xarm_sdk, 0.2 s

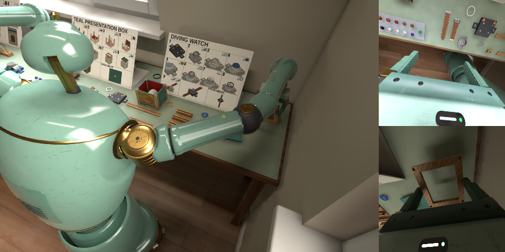R 626 -546 100, 1 -1 -100, 7 -100 1, 99. L 377 348 209, 0 0 -100, 0 -100 0, 110. Base. Camera -121 -505 749, 60 26 -76, 42 -91 2
right.set_servo_cartesian([625.7, -546.4, 99.9, 179.4, -0.3, 4.0])
right.set_gripper_position(763)
left.set_servo_cartesian([377.2, 348.0, 208.9, -180.0, 0.0, 0.1])
left.set_gripper_position(850)
base.move(0.0, 0.0, 0.0)

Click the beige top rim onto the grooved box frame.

right.set_servo_cartesian([617.7, -486.4, 120.3, 179.9, -0.1, 14.0])
right.set_gripper_position(685)
left.set_servo_cartesian([377.3, 348.3, 208.7, -180.0, -0.1, 0.1])
base.move(-0.1, 0.0, 0.0)
